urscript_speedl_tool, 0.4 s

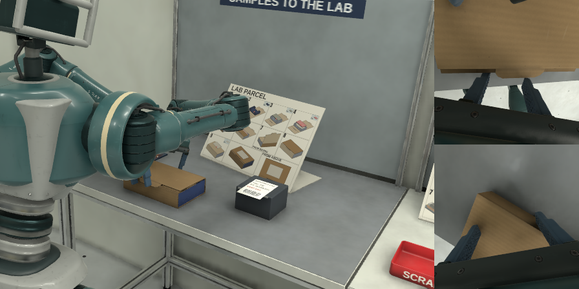R -139 603 1430, -23 96 15, 97 21 13, 95. L -197 609 1307, 19 97 -12, 72 -22 -65, 55. Base. Camera 665, 2 34 94, 100 -6 0

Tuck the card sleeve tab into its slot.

speedl(in_tool([0.001, 0.000, -0.003, 0.07, 0.05, -0.01]), a=5) # right
rq_move(36) # right
speedl(in_tool([-0.005, -0.006, -0.012, -0.35, 0.06, 0.16]), a=5) # left
rq_move(128) # left
set_base([0.000, 0.000, 0.000])
